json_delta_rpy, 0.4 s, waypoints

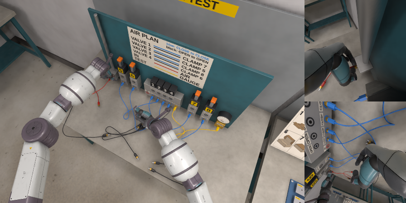R 825 270 937, 19 98 -4, 0 -4 -100, 8, tips 24 38 133, 26 79 136, 9 54 93. L 973 560 870, 27 -32 -91, 1 -94 34, 0, tips 18 -45 132, 28 -70 137, 9 -56 78. Base. Camera 469 -84 1949, 40 25 -88, 49 -87 -3

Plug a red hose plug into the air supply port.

{"right": {"position": {"x": 1.9, "y": -0.1, "z": -1.9}, "rotation": {"roll": 0.0, "pitch": 0.1, "yaw": 0.0}, "thumb": {"thumb_x": -0.5, "thumb_y": -0.7, "thumb_z": 0.0}, "index": {"index_x": 0.2, "index_y": -0.2, "index_z": 0.3}, "middle": {"middle_x": 0.0, "middle_y": 0.0, "middle_z": -0.8}}, "left": {"position": {"x": 10.6, "y": -3.1, "z": -1.1}, "rotation": {"roll": 0.0, "pitch": 0.0, "yaw": -0.4}, "thumb": {"thumb_x": 9.4, "thumb_y": -19.1, "thumb_z": -10.0}, "index": {"index_x": 3.8, "index_y": 21.0, "index_z": -15.0}, "middle": {"middle_x": 0.0, "middle_y": 0.0, "middle_z": -0.1}}, "base": {"forward": 0.1, "left": 0.1, "turn_left": 0.0}}
